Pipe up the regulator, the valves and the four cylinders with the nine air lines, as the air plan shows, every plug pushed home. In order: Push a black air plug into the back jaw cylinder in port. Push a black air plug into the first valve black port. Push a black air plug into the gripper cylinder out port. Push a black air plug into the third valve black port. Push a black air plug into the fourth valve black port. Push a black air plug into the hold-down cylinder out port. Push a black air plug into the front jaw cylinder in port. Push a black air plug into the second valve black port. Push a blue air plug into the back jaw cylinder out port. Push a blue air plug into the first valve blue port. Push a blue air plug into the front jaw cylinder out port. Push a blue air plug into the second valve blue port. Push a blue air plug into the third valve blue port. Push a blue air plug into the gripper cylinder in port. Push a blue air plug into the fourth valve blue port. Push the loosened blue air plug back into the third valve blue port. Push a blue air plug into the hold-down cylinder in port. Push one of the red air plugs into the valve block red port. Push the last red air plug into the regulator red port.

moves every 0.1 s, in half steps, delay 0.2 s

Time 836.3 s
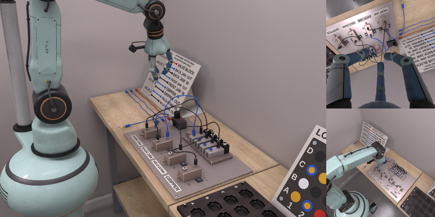C526 R495601547508598519538479590034t500459647i515508647m485509647e413515504

hold
R489506511498504502500
R477514525494510505500
R464524536492516505500
R457530545491520505500
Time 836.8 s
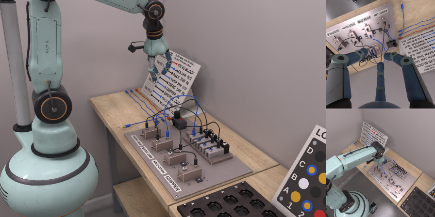C526 R493602549507598517541481589034t500459647i515508647m485509647e413515504

R453534550491522507500
R455536551491522507500
R457540551491522507500
R459540549491522507500
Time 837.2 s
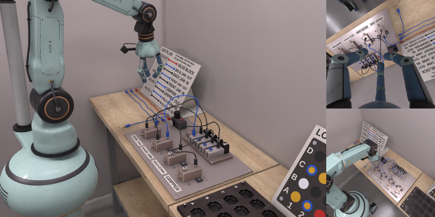C526 R482611561505600508557491582034t500459647i515509647m485509647e415515506

R463540548491522507500
R465542548491520507500
R467544550495516507500
R470544552497512506500
